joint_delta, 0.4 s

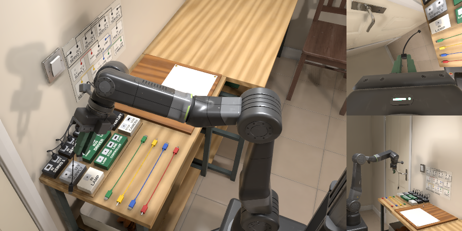R joints -14 17 58 29 82 37, 562 174 289, 23 55 -80, -29 -75 -59, 14. Torso joints 251. Base. Camera 99 615 1045, 27 -63 -72, -91 -40 1

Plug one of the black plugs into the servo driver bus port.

R497511486493498494486 B500500500
